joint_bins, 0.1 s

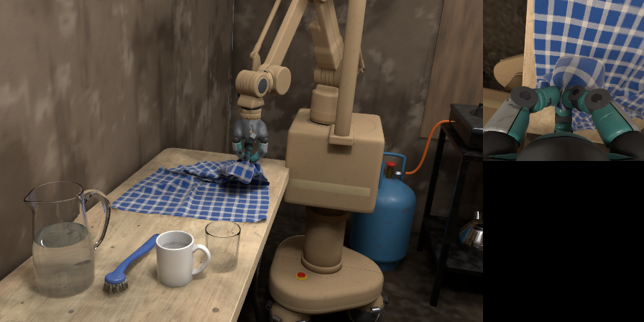R joints -66 35 143 0 90 79, 241 465 132, 0 -1 -100, 97 -23 0, 3, tips 0 -15 116, 9 5 113, -9 5 113. Torso joints 64. Camera -14 1713 592, 20 -91 -35, -97 -23 4

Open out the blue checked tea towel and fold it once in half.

125 132 127 128 128 122 0 128 128 128 128 128 128 128 128 128 128
